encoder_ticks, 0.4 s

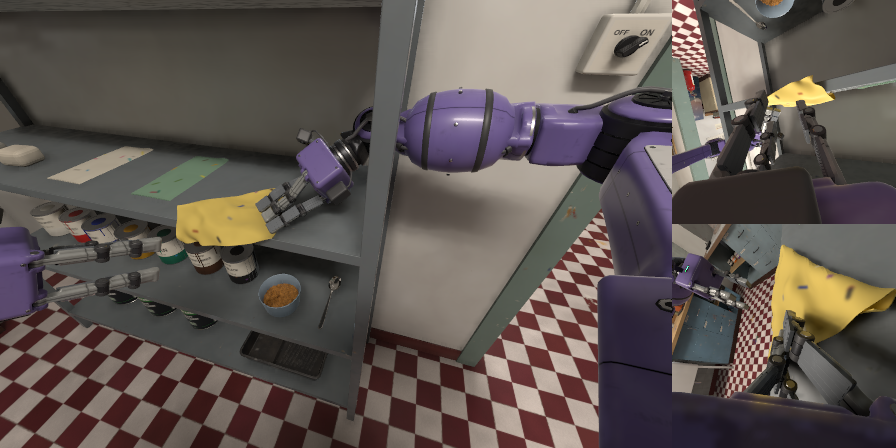R joints 97 91 -64 106 -37 45 -4, 616 -120 942, 16 82 -55, 40 -56 -72, 0. L joints 72 86 -36 112 -50 37 -49, 614 95 944, 28 -86 -44, 95 32 -3, 38. Torso joints 295. Camera 213 -42 1232, 68 -38 -62, -48 -87 0
3152,3087,1316,3252,1632,2556,2001,0,2866,3026,1638,3322,1481,2469,1493,38,295

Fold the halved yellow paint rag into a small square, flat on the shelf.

3156,3089,1316,3254,1630,2556,2005,0,2885,3078,1569,3455,1231,2290,1442,45,293
